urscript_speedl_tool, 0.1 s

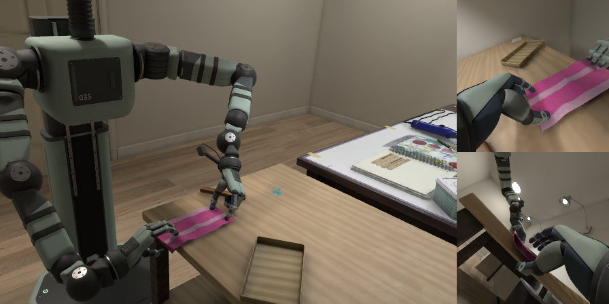R -123 548 729, 69 43 58, 33 -90 27, 46, tips 12 10 105, 18 69 105, 3 69 105, -10 69 102. L 4 531 840, -40 85 -34, -65 0 76, 31, tips 13 -9 104, 12 -70 105, 6 -36 62, -8 -34 55. Camera 544, 2 39 92, 100 -5 0

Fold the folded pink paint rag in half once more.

speedl(in_tool([0.001, 0.006, 0.037, 0.00, 0.00, 0.00]), a=5) # right
rq_move(109) # right
set_thumb([0.000, 0.000, 0.000]) # right
set_index([0.000, 0.000, 0.000]) # right
set_middle([0.000, 0.000, 0.000]) # right
set_ring([0.000, 0.000, 0.000]) # right
speedl(in_tool([0.000, 0.000, 0.000, 0.00, 0.00, 0.00]), a=5) # left
rq_move(156) # left
set_thumb([0.000, 0.000, 0.000]) # left
set_index([0.000, 0.000, 0.000]) # left
set_middle([0.000, 0.000, 0.000]) # left
set_ring([0.000, 0.000, 0.000]) # left
